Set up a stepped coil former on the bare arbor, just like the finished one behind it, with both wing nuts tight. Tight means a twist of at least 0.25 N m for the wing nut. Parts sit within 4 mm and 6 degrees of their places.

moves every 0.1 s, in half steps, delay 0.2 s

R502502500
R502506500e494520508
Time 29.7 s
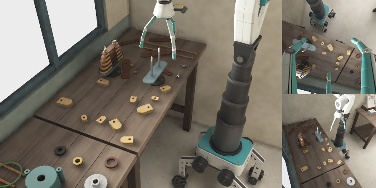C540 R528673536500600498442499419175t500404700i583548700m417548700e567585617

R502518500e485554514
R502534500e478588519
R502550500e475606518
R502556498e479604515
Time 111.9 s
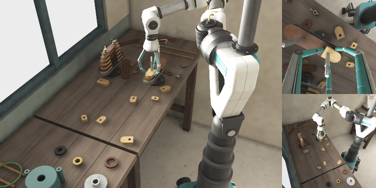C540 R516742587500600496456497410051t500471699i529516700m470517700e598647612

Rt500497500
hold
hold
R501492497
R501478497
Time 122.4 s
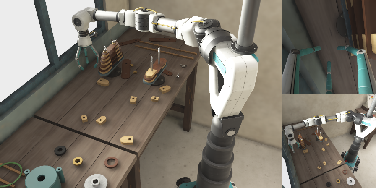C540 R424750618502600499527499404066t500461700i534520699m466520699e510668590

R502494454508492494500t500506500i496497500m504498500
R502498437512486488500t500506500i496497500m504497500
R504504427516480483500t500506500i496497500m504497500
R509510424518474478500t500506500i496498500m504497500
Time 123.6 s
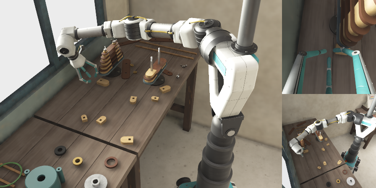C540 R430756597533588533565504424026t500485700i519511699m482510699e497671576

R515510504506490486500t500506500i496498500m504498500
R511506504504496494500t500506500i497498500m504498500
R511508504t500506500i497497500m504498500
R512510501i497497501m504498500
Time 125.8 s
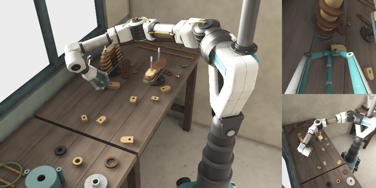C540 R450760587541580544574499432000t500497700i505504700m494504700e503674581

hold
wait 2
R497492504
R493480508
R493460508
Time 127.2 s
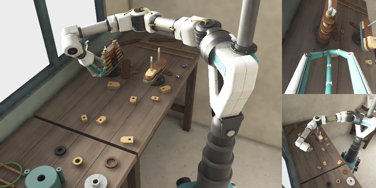C540 R449737588539582542571503429000t500497700i505504700m494504700e505662586

R526450503500560540500t500478500i517509500m483509500
R524474504499562538500t500473500i527515500m473516500
R522490505498564537500t500472500i524514500m476514500
R524504504495566536500i513508500
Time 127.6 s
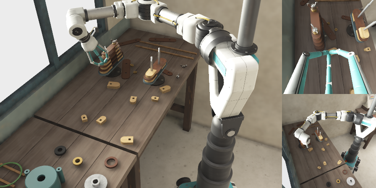C540 R452723588531589532544517412010t500489699i510506699m490505699e514654595

R524516504494566534500
R526544503491566531500
R526572503490566529500
R527594505487568529500
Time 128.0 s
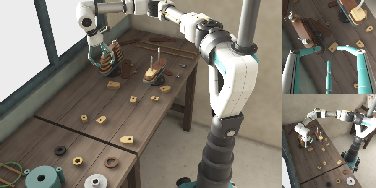C540 R455723588520596520501520402065t500461699i534520699m466519699e525654603

R529602504486568527500
R526602503485562523500
R521594503487552518500
R513570503488536512500
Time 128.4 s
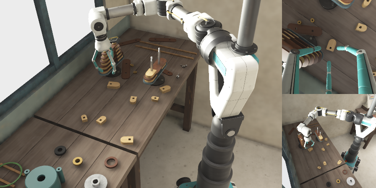C540 R459739588508599507458510410065t500461699i534520700m466519699e537656609

R506544499492520506500
R504520498
R503508496
hold
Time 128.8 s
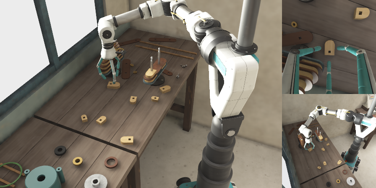C540 R461752587501600499436500423065t500461699i534520700m466519699e543657611

R504500498501500502500
hold
hold
hold
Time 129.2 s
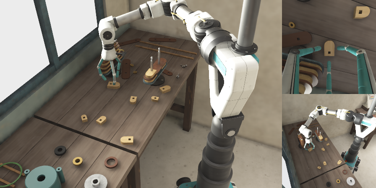C540 R461753587500600498436499424065t500461699i534520700m466519699e543657611

R501516497
R500530496500502500500
R501540493
R500538496
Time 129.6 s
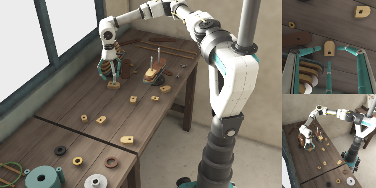C540 R461754587500600498436499424065t500461699i534520700m466519699e543657611

R503530496
R504522498
R504514498
hold
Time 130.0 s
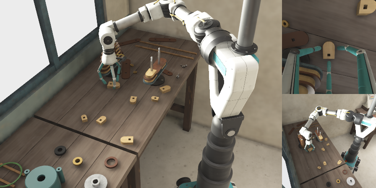C540 R461761587500600498435499424065t500461699i534520700m466519699e541659610

hold
Rt500503500i498498500m502499500
Rt500508500i493496500m507496500
Rt500512500i490494500m510494500
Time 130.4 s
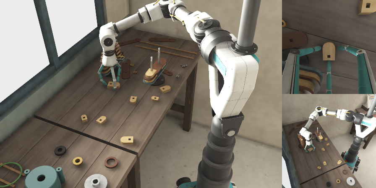C540 R461762587500600498435499424065t500461699i534520700m466519699e541659610

Rt500512500i489494500m510494500
Rt500503499i496498499m504498499
Rt500504498i493495497m506497498
hold
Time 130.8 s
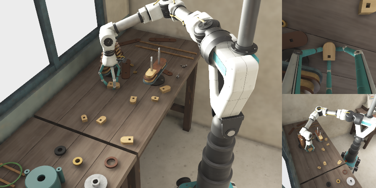C540 R461762587500600498435499424048t500470700i527516700m474515700e541659610

Ri495494498m503499499
R502498499t500505499i496494499m501499500
R504492498
R504484498
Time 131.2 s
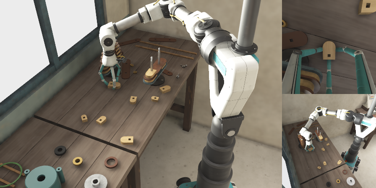C540 R461762587500600498435499424045t500470699i525516699m477513699e541659610

R503474496
R501466497i496493499
R501458497
R502456499
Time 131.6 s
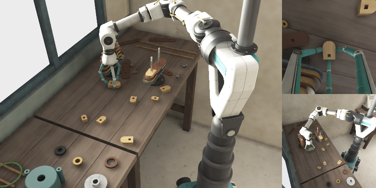C540 R461760587500600498435499424045t500470699i526516699m477514699e542658610

R502468499
hold
hold
hold
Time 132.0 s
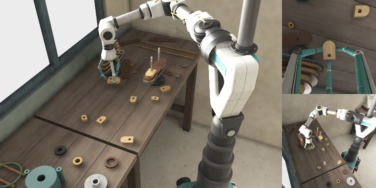C540 R461753587500600498435498424046t500470699i527515699m477513699e543657611

R504492498i495493498m500501500
R504482498
R504456500500498500500t500504499i494494498m503498499
R513430503500494500500
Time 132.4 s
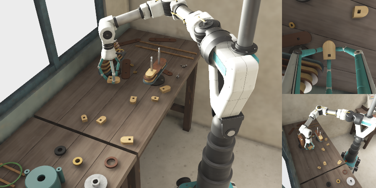C540 R461752587500600498435499424046t500470699i527515699m477514699e543657611

R537408511500480500500i495494499m501499500
R562398521500466500500
R592394533499450498500e595474520
R610394542499438498500e614478517
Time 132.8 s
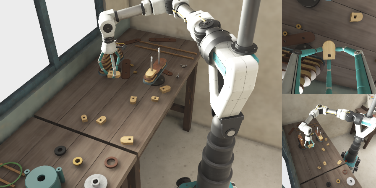C540 R463741588500600498438498421045t500469699i527515699m477513698e547655612

R625400545499430498500e623484510
R629410545499426498500
R633434544501426497500
R630460543501426497500e634490487
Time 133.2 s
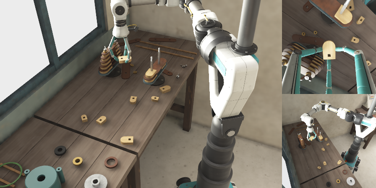C540 R480722595500600498470498405046t500470699i527515699m477513699e567650616

R630482543501426497500e630492478
R626494543499428498500i494493498e626500471
R615498539499436498500e611498467
R599500534499446498500e591502468
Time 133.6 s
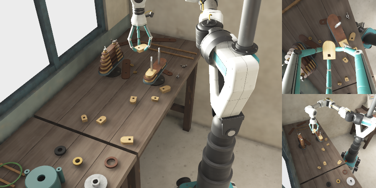C540 R504713604501600499515499401046t500470699i527515699m477513699e592648614

R570500524499462498500
R540500514499476498500i495494498
R516500505
hold
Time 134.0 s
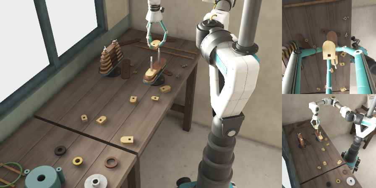C540 R522713611502600499548498412045t500469699i527515699m477513699e610648608

R500502500502500499500
hold
hold
hold
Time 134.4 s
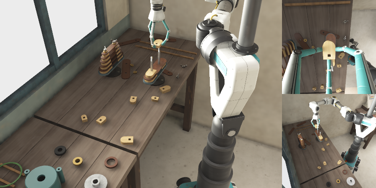C540 R524713613503600499553498415045t500469699i527515699m477513699e612648608

R501500497
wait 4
R498500496
hold
hold
hold
R507502496
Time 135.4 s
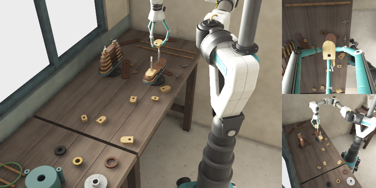C540 R524713613503600500552498415045t500469699i527515699m477513699e612648608

R514504497
R521506497
R521506498
R514504497
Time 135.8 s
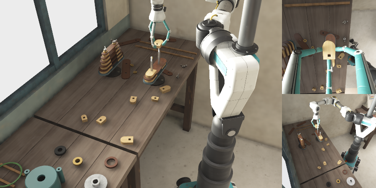C540 R525713613503600500552498415045t500469699i527515699m477513699e613648607

Rt500504500i495494499m502500499
hold
hold
hold
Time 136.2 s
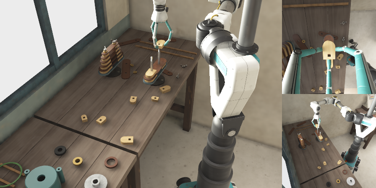C540 R527714613503600500552498415045t500469699i527515699m478513698e615648606

R501500497
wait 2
R501504497
R501506497
R501512497t500505499m500499500
R501514497
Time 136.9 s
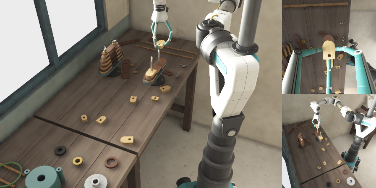C540 R528714613503600500552498415045t500469699i527515699m478514698e616647606

R501518497
R501518497e496510502
R500522496
R498528496
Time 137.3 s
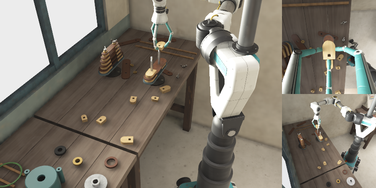C540 R528717613503600500552498415045t500469699i527515699m477513698e616648606

R498530496
R499532498
R501544497
R502560499e496514502
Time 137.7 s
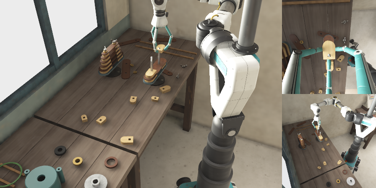C540 R527721612503600499552498415045t500469699i527515699m477513698e616649606

R502574499e495518503
R502578499e493518504
R501568497501498502500e495512503
R501552497e496512502
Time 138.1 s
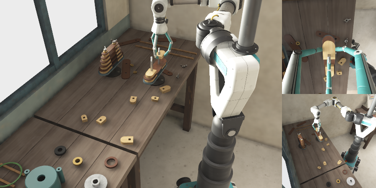C540 R528732613503600499552498415045t500469699i527515699m477513698e616651606

R501534497
R499520498t500503499i496496499
R499510498t500501500i499499500
Rt500499500i501500500m499500500
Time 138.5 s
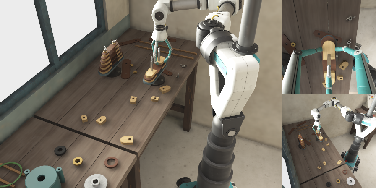C540 R528741613502600500553498415045t500469699i527515699m477513698e615653606

Rt500499500i501500500m499501500
Rt500498500i502501500m498501500
Rt500497500i502501500m497502500
Rt500495500i505502500m493504500
Ri504502500m493504501
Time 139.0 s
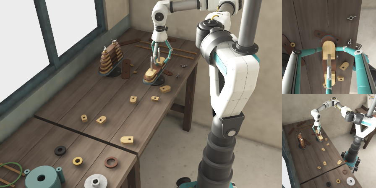C540 R528742613502600500553499415050t500467699i528516700m476514698e615653606

hold
hold
Rm499501500
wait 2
R501492497
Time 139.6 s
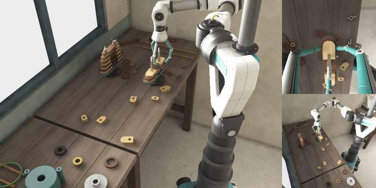C540 R528742613502600500553499415062t500463699i533518699m468519699e615653606

R501478497
R502450499
R500424500e504490498
R498404501e502488499
R495396498500502500500e490488503
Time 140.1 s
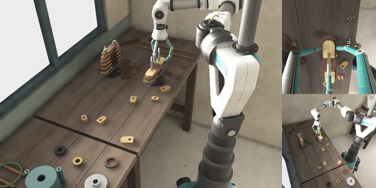C540 R528738613502600500553499415062t500463699i533518699m468519699e616652606

R479396499499506498500e475486512
R457408499496510497500t500503500i497499500m502499500
R420442497494516496500t500505500i496498500m504497500
R389488492492524497500i496498500
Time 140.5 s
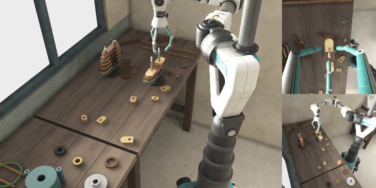C540 R527720613502600500552499415062t500463699i533518699m468519699e615649606

R367540492489528496500t500504500i496498500m504497500e365510542
R356580493489532496500t500503499i495497499m504498499e357520535
R360602496489532496500t500506499i493496499m507496499
R369610496490530498500t500501500i498499500m501499500
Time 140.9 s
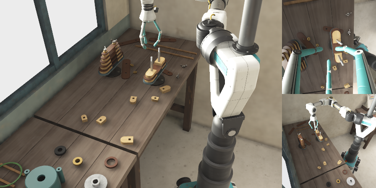C540 R510715612504600494540493409052t500468699i528516700m472516699e597648613

R392610498493524499500t500499501i502501501m498501501
R419608498496518500500m497502501
R453606499
R479600499501506502500
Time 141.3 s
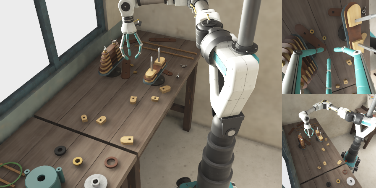C540 R486733610505599486523485404044t500471699i524514699m475514699e572651616

R497576499
R502548499
hold
R504508498
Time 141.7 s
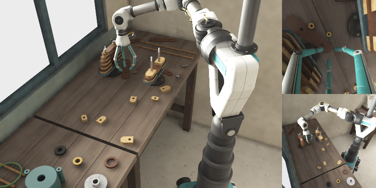C540 R479751610505599485518484403047t500470700i526515700m474515700e562653615

hold
hold
hold
hold
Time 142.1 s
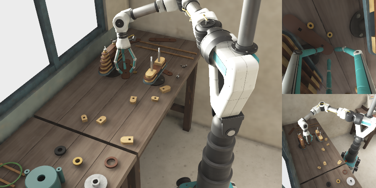C540 R479754610505599485518485403047t500470700i526515700m474515700e561653615

hold
hold
hold
R504500498
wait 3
R505510497
R508520498
R508530498
R505532497
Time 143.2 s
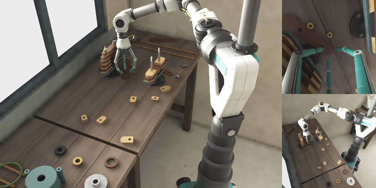C540 R479754610504599485518485403047t500470700i526515700m474515700e562653615

R504528498
R504522498
R502516499
R503512496
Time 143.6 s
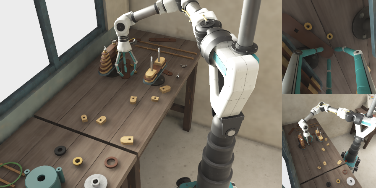C540 R480760610505599485518485403047t500470700i526515700m474515700e560653615

hold
R505504491
R505502478
R505502464
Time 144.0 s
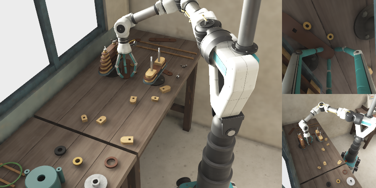C540 R480762610504599485518485403047t500470699i526515700m474515700e560653615

R505502455
R505502451
R505502446
R504502445t500499500
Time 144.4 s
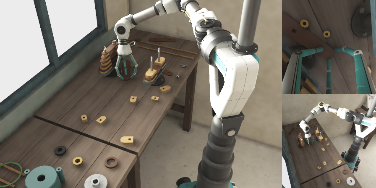C540 R480762606504599486518485403047t500470699i526515700m474515700e560653615

R506502444
R506502444
R506502444
R506502444t500501501e494508501
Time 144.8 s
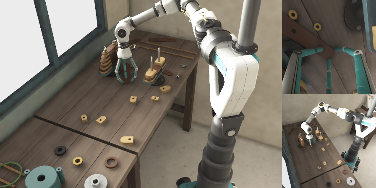C540 R481762597504599486518485403048t500469699i526515700m474515700e560653615

R506502444e494508496
R504504445e492506497
R503504447t500501500e489502496
R504504454e489502496
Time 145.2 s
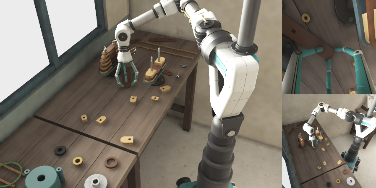C540 R482762587504599486518486403048t500469700i526515700m474515700e559654615

R503504465e492502497
R504502476e497502499
hold
hold
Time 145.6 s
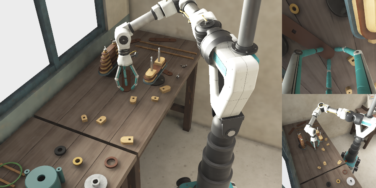C540 R482762580504599486518485403047t500470700i526515700m474515700e557654614

hold
R503496496
R503486496
R502468499498494501500
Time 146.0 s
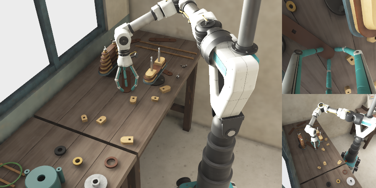C540 R482762578504599486518485403047t500470700i526515700m474515700e557654614

R502452504499486503500
R503460514503468505500
R505478524504446507500t500498500i502501500m498501500
R503496534506426508500t500492500i507504500m493504500
